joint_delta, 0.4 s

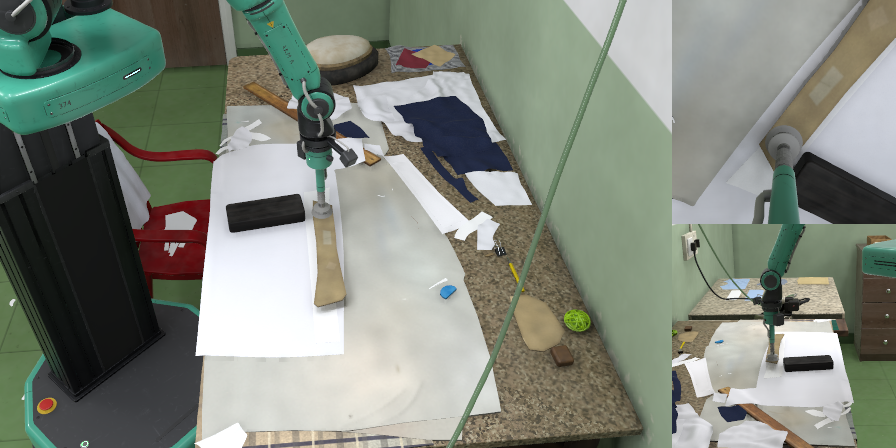R joints -46 62 18 75 -2 23 51, 406 341 23, 1 1 -100, -5 -100 -1, 0. Torso joints 855. Camera 1146 -456 944, -50 56 -66, 76 65 -2

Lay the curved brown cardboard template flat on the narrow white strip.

R498518503487492490508540
